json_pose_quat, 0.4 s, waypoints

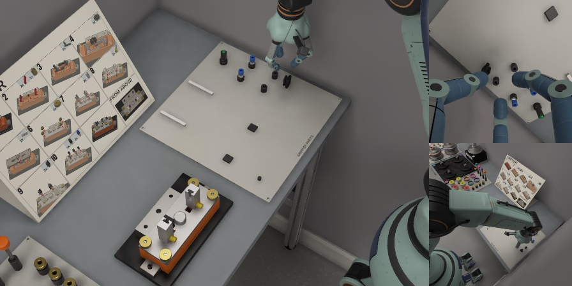R 452 -198 132, 0 0 -100, 94 33 0, 33, tips 0 -25 146, 21 12 146, -21 12 146. Base. Camera 47 704 1153, 32 -49 -81, -83 -56 0
{"arm": {"position": [0.452, -0.198, 0.132], "rotation": [0.001, -0.579, -0.815, -0.002], "gripper": 0.033, "thumb": [0.000, -0.025, 0.146], "index": [0.021, 0.012, 0.146], "middle": [-0.021, 0.012, 0.146]}, "base": [0.000, 0.000, 0.000]}

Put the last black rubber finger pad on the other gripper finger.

{"arm": {"position": [0.454, -0.241, 0.061], "rotation": [-0.002, -0.658, -0.753, 0.002], "middle": [-0.022, 0.012, 0.146]}}
